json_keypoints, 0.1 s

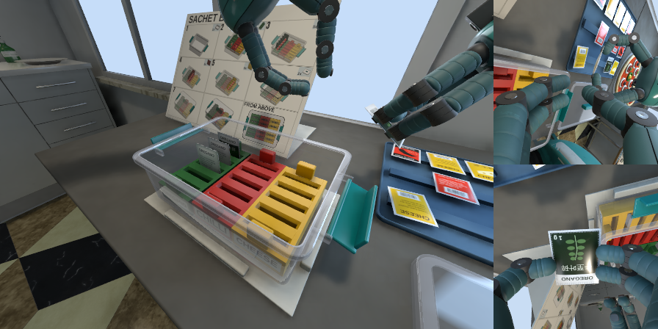R 455 -93 117, 19 56 -81, -88 47 11, 38, tips 0 -28 130, 12 27 131, -12 27 131. L 453 11 172, -6 -68 -73, 2 -73 68, 13, tips 0 15 145, 12 -14 147, -12 -14 147. Base. Head 15 35. Camera 193 23 211, 79 21 -58, 26 -97 0
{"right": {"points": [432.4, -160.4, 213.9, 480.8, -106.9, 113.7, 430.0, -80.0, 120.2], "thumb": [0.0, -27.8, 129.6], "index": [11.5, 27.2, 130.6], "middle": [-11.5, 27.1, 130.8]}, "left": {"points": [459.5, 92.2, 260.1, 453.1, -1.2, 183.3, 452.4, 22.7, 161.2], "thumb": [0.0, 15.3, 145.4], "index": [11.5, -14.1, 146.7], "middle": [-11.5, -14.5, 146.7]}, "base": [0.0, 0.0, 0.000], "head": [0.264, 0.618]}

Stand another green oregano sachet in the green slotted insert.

{"right": {"points": [436.3, -139.2, 220.7, 473.9, -68.9, 128.5, 432.3, -57.3, 130.4], "thumb": [0.0, -24.5, 128.4], "index": [11.5, 26.0, 130.5], "middle": [-11.5, 23.9, 130.1]}, "left": {"points": [467.5, 84.9, 259.9, 455.2, -12.2, 188.4, 457.7, 10.3, 164.9], "index": [11.5, -14.6, 146.7], "middle": [-11.5, -14.6, 146.7]}, "head": [0.265, 0.615]}
